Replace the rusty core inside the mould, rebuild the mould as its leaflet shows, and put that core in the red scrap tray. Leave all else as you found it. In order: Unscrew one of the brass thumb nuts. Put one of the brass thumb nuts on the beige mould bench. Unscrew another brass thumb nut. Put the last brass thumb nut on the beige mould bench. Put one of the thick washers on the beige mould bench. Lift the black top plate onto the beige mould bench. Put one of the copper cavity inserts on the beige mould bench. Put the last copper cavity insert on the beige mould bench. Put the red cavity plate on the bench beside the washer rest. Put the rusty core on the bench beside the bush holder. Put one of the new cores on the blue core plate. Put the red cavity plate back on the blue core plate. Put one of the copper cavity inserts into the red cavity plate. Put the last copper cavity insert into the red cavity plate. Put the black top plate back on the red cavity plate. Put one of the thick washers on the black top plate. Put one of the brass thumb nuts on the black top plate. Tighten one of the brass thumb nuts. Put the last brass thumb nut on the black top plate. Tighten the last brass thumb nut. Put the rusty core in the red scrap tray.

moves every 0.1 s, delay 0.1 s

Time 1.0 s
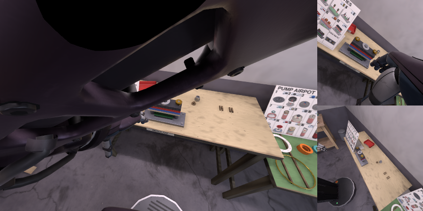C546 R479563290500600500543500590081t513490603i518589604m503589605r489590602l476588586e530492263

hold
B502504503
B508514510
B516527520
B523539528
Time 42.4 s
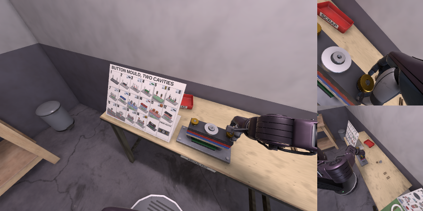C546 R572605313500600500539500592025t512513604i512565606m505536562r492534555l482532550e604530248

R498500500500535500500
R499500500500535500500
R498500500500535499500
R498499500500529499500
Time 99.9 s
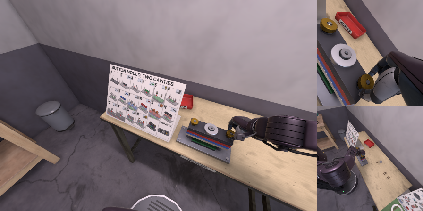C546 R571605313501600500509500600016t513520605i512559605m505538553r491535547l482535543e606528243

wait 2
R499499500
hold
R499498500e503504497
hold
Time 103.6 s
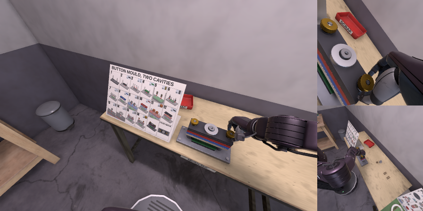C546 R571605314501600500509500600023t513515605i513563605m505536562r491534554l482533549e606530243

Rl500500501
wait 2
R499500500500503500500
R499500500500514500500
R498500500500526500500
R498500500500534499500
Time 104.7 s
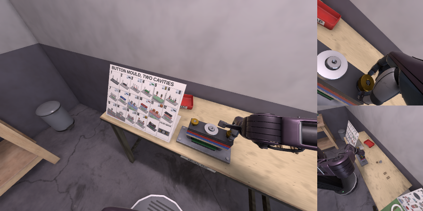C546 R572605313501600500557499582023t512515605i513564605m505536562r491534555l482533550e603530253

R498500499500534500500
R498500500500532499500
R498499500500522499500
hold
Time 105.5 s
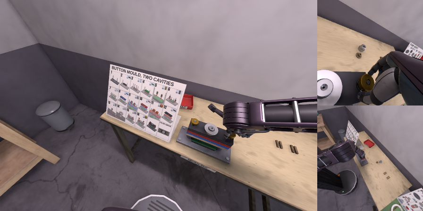C546 R572605312502600500591499542023t512515605i513564605m505536562r491534555l482533550e592526266

hold
R499500500
hold
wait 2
Rt500506500i500496500
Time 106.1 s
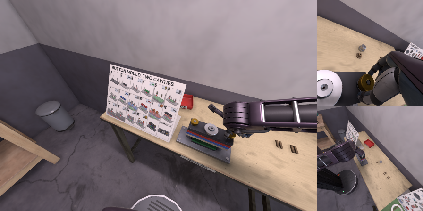C546 R572605313502600499591499542023t512515605i513564605m505536562r491534555l482533550e593526266

hold
Rt500506500i500496500
Rt500500499i500496500
Rt500505499
Rt501510498i501492499m500500498r500500498l500500499
Rt501514497i501489497m500500497l501500498
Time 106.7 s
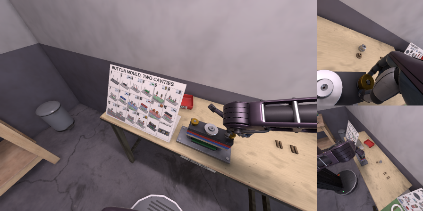C546 R572605313502600499591499542017t513519605i513560606m505536562r491534555l482533550e593526265

Rr500500497
Rt501514497i501488497m500500497l501500498
Rr500500498l500500498
Rm500500497r500500498l500500498
hold
Rm500500497r500500498l500500498
hold
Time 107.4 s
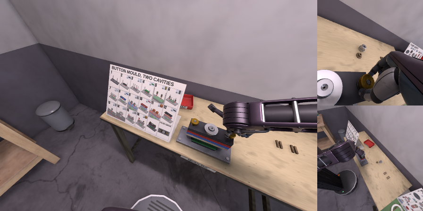C546 R572605313502600499591499542015t513520605i512559605m506536556r492533550l482533545e593526266

Rm500500498r500501498l500501498
hold
hold
Rm500501499r500501499l500501499
hold
hold
hold
Rr500501499
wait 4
R499499500500493500500
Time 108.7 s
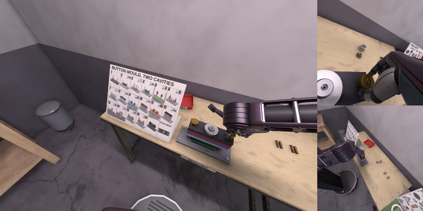C546 R572605313502600499591499542016t513520605i512559605m506537553r492536547l482535543e593526265

R499499500500481500500
R499499499500470500500
R499499499500465500500
R499499499500465500500
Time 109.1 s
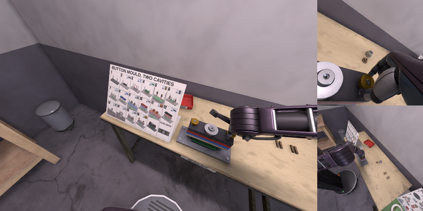C546 R572605313502600500576499564016t514520605i512559605m506537553r492536547l482535543e596526261

R499499500500465500500
R499500500499465500500
R499499499499465500500
R499499499500465501500
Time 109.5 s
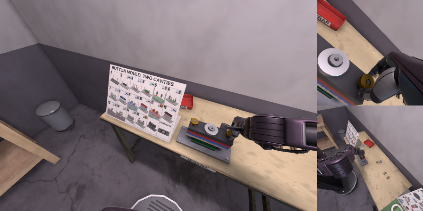C546 R571605313502600499540500592016t514520605i512559605m506537553r492536547l482535543e602528251

R498499500500471501500
R499499500500484500500
Rt498513496
hold
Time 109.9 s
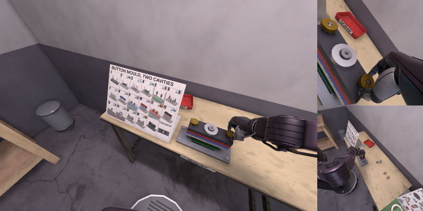C546 R571605313502600500509500600015t514521605i512560605m506537553r492536547l482535543e605529244

hold
hold
hold
Re502503498
R499498500
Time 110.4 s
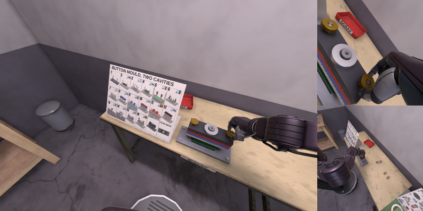C546 R571605313502600500509500600016t513520604i512559605m506537553r492536547l482535543e606529243

Re503504497
R499497500
Re503504497
R499500500e500500500
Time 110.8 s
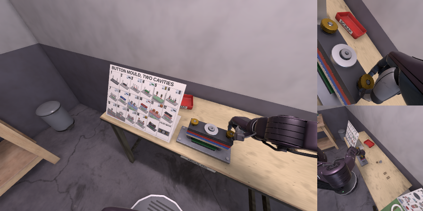C546 R571605313502600500509500600016t513520604i512559605m506537553r492536547l482535543e606530243

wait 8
Rt501514497
hold
hold
hold
hold
hold
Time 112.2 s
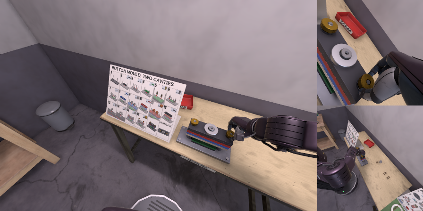C546 R571605313502600500509500600016t513520605i512560605m506537553r492536547l482535543e607530243

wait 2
Rt500509498i501492498
Rt500502500i500498500
Rt500498500i500502500
Rt500497500i500504500
Rt500496500i500504500
Ri500502500
Rm500499503r500500502l500500502
Rm500500505r500499503l500499502
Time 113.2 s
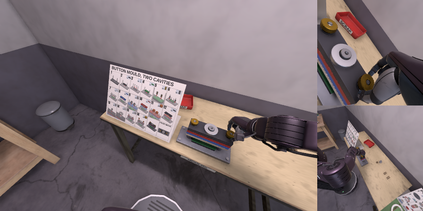C546 R571605313502600500509500600022t513516605i512564605m506537553r492536547l482535543e606530243

Rm500500505r500498506l500498505
Rm500500505l500499503
Ri501500500m500500504r500500503
Rr500500503l501500503
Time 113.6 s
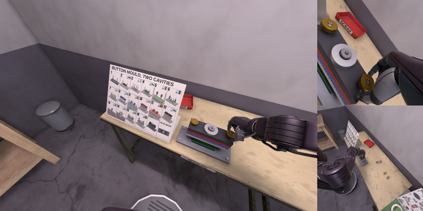C546 R571605313502600500509500600023t513515605i512564605m506537559r492534553l482533547e606530243

Rt499500500m500500502
hold
hold
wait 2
R499500500500504500500
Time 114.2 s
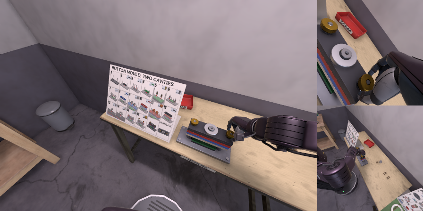C546 R571605313502600500509500600023t512515605i513564605m506537562r492534555l482533550e606530243

R499500500500515500500
R498500500500527500500
R498499500501534499500
R499499500501535499500
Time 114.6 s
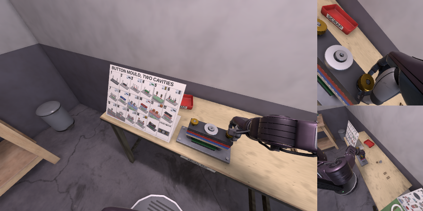C546 R571605313501600499532500595023t512515605i513564605m506537562r492534555l482533550e606531246

R499499500501535499500
R499500500500535500500
R499500500500534500500
R499500501500534499500
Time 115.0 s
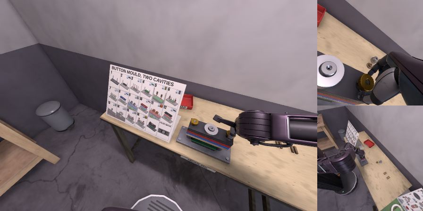C546 R572605313501600500571499570023t512515605i513564605m506537562r492534555l482533550e601531256

R499500500500531499500
R498499500500520499500
hold
hold
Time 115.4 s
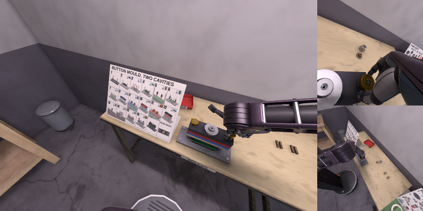C546 R572605312502600499591499542023t512515605i513564605m506537562r492534555l482533550e593527265

hold
hold
hold
hold
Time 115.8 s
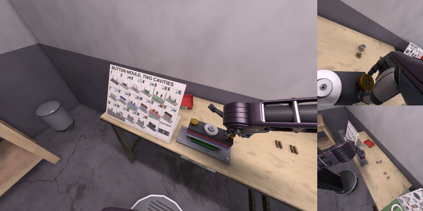C546 R572605312502600499591499542023t512515605i513564605m506537562r492534555l482533550e593526266

hold
Rt500502500i499499500
Rt500506500i499495500
Ri500495500
Rt500506500i500495500
Rt500503499i500498500
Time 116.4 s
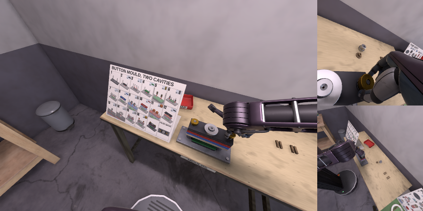C546 R572605312502600499591499542017t512519605i512560606m506537562r492534555l482533550e593526266

Rt501507498i501494499m500500499r500500499
Rt501512497i502489498m500500497r500500497l500500498
Rt501514497i502487497
Rt501513497m500500497l500500498
Rt501514497m500500497r500500498l500500498
Rr500500498
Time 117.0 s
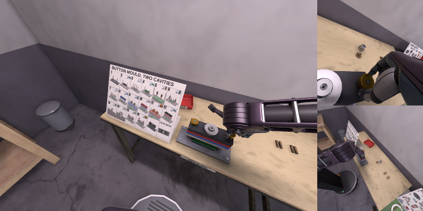C546 R572605312502600499591499542016t513520605i513559605m506537559r492534553l482533548e593526266

Rm500500497r500500498l500500498
hold
Rm500500498r500500498l500501498
Rm500500498r500500498
hold
Rm500501498r500501498l500501498
hold
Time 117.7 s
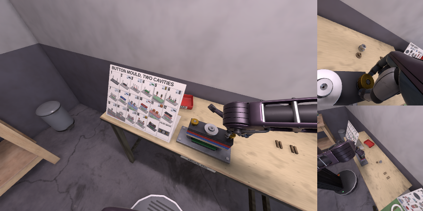C546 R572605312502600499591499542016t513520605i513559605m506537553r492534548l482535543e593526266

hold
hold
Rr499501500
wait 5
R499499500500497500500
R499499500500486500500
R500499500500474500500
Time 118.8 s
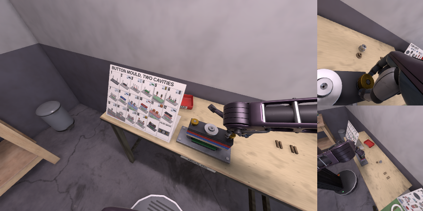C546 R572605312502600499590499544016t513520605i513559605m506538553r491535547l482535543e593526265

R500499500500467500500
R499499499500465500500
R499499499500465500500
R499500499500464500500
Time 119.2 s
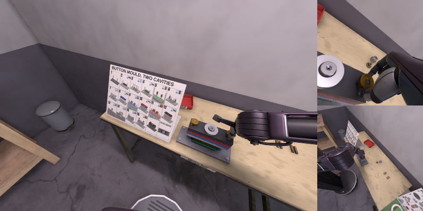C546 R572605313502600500564499577016t514520605i513559605m506538553r491535547l482535543e599527257

R499500499499464500500
R499499500499465500500
R499499500500468501500
R499499500500479501500
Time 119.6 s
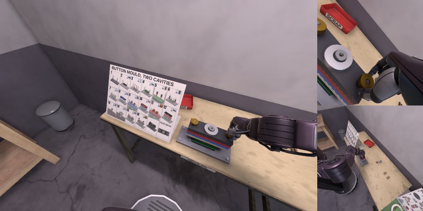C546 R572605313502600499522500598016t514520605i513559605m506538553r491535547l482535543e604528247

hold
hold
Rt499513497i502487497r500501499
hold
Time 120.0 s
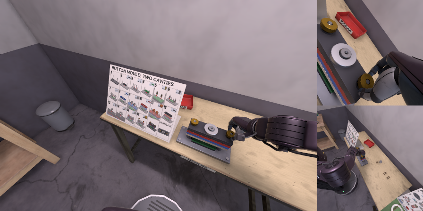C546 R571605313502600500509500600016t514520605i513559605m506538553r491536547l482535543e606529243

hold
hold
Re502504498
R499498500
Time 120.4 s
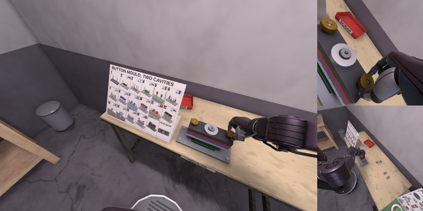C546 R571605313501600500509500600016t513520605i513559605m506538553r491536547l482535542e606529243

Re503505497
R499497500
R499500500
hold
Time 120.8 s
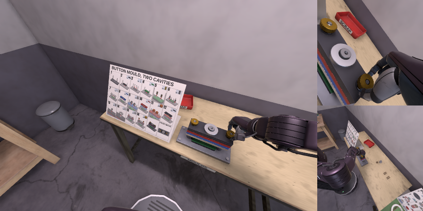C546 R571605313501600500509500600016t513520605i513559605m506538553r491536547l482535542e607530242

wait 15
Rt500510498i500491498
Rt500503500i500497500
Rt500499500i500501500
Rt500497500i501503500
Rt500495500i501505500
hold
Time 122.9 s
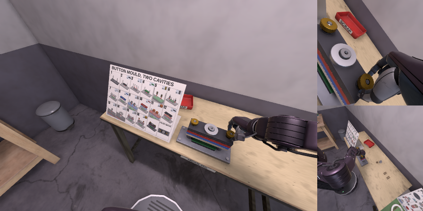C546 R572605313501600500509500600020t513517605i513562606m506538553r491536547l482535542e607531243

Ri500501500m500499503r500500501l500499501
Ri499499500m500499506r500498505l500498504
Rt499500499m500498506r500499504l500499503
Rm500500505r500498504l501499505
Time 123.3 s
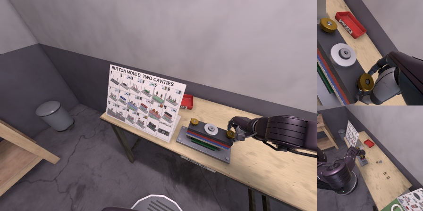C546 R572605313501600500509500600024t513514605i513564606m506537557r491535550l482533545e607531242

Rm500500504r500498503
Rr500499503l501500503
hold
Rr500500501l500500501
Rr500500501
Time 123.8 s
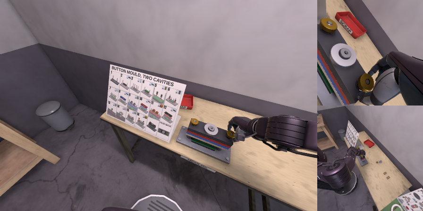C546 R572605313501600500509500600023t512514604i513563606m506536562r492533554l482533550e607531243

Rr500500501
Rt500501500
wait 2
R499500500500503500500
R499500500500514500500
R498500500500526500500
R498499501501534499500
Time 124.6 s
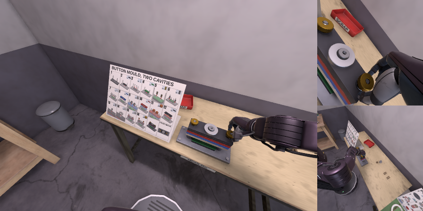C546 R572605313501600499520500598022t512515604i513563606m506536562r492533555l482533550e606531243

R498499501501535499500
R498499501501535499500
R498500500500535500500
R498500500500535500500
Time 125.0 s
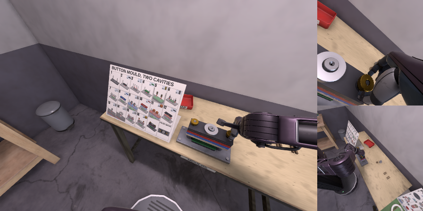C546 R572605313501600500562499579022t512515604i513563606m506536562r492533555l482533550e603531253

R498500500500534499500
R499500500500532499500
R499499500500521499500
R499499500500510499500
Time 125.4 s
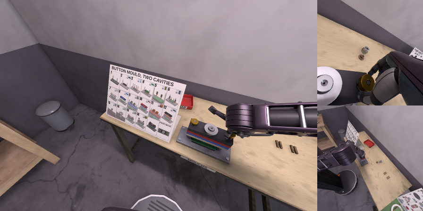C546 R572605313501600499589499545022t512515604i513563606m506536562r492533555l482533550e595529263

R500499499
hold
hold
hold
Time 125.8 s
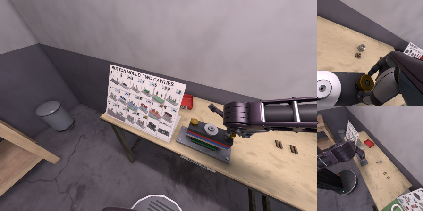C546 R572605313502600499591499541022t512515604i513563606m506536562r492533555l482533550e592526266

hold
Rt500505500i500494500
hold
Ri500493499
Rt500501500i500497500
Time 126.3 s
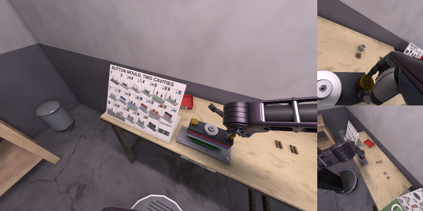C546 R572605313502600499591499542018t513517604i513559606m506536562r492533555l482533550e593526266

Rt501505499i501493498
Rt501510498i502489497m500500498r500501498l500500498
Rt501513497i502487496m500500497r500500497
Rl501500498
Rm500500497r500500498l501501498
Rr500500498
Rm500500497r500500498l500500498
hold
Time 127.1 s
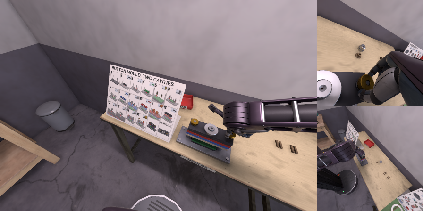C546 R572605313502600499591499541016t513518604i513557605m506536557r492534551l483534546e592526266

Rm500500497r500500498l500500498
hold
hold
Rm500501499r500501499l500501499
hold
hold
hold
Rm500501499r500501499l500501499
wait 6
R498499500500493500500
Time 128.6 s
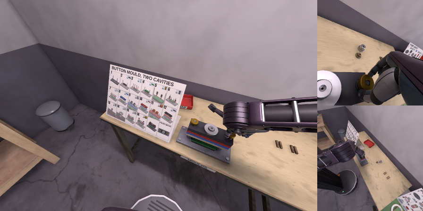C546 R572605313502600499591499542017t513518604i513557605m506538552r492535547l482535543e592526266

R498499500500481500500
R499499500500470501500
R499499499500465501500
R499499499500465500500
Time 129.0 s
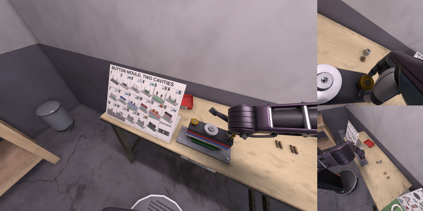C546 R572605313502600499580499559017t513518604i513557605m506538552r492535547l482535543e596526261

R498499499500465500500
R498499500499465500500
R498499500499465500500
R498499499500465500500
